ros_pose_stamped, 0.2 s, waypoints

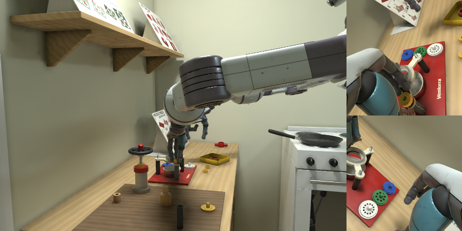R 728 -358 165, 0 0 -100, 93 38 0, 38, tips 22 18 153, 21 98 155, 8 54 93. L 731 -76 116, 1 2 -100, -67 75 1, 35, tips 21 -30 153, 34 -86 155, 9 -85 154. Base. Camera 282 1089 457, 37 -92 -12, -93 -37 -1
right_pose: {position: {x: 0.7282, y: -0.3575, z: 0.1652}, orientation: {x: 0.558, y: 0.830, z: -0.002, w: 0.000}}
right_gripper: {position: 0.0376}
right_thumb: {thumb_x: 0.0215, thumb_y: 0.0181, thumb_z: 0.1534}
right_index: {index_x: 0.0214, index_y: 0.0977, index_z: 0.1549}
right_middle: {middle_x: 0.0085, middle_y: 0.0544, middle_z: 0.0930}
left_pose: {position: {x: 0.7311, y: -0.0760, z: 0.1158}, orientation: {x: -0.356, y: 0.935, z: 0.009, w: 0.006}}
left_gripper: {position: 0.0348}
left_thumb: {thumb_x: 0.0214, thumb_y: -0.0303, thumb_z: 0.1532}
left_index: {index_x: 0.0336, index_y: -0.0855, index_z: 0.1547}
left_middle: {middle_x: 0.0087, middle_y: -0.0853, middle_z: 0.1541}
base: {forward: 0.0000, left: 0.0000, turn_left: 0.000}

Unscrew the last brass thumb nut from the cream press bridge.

right_pose: {position: {x: 0.7281, y: -0.3578, z: 0.1646}, orientation: {x: 0.559, y: 0.829, z: -0.002, w: 0.000}}
right_gripper: {position: 0.0378}
right_thumb: {thumb_x: 0.0214, thumb_y: 0.0178, thumb_z: 0.1534}
right_index: {index_x: 0.0216, index_y: 0.0971, index_z: 0.1549}
right_middle: {middle_x: 0.0084, middle_y: 0.0539, middle_z: 0.0926}
left_pose: {position: {x: 0.7319, y: -0.0774, z: 0.1158}, orientation: {x: -0.235, y: 0.972, z: 0.002, w: 0.000}}
left_gripper: {position: 0.0350}
left_thumb: {thumb_x: 0.0211, thumb_y: -0.0297, thumb_z: 0.1537}
left_index: {index_x: 0.0338, index_y: -0.0863, index_z: 0.1542}
left_middle: {middle_x: 0.0087, middle_y: -0.0845, middle_z: 0.1541}
base: {forward: 0.0002, left: 0.0000, turn_left: 0.000}
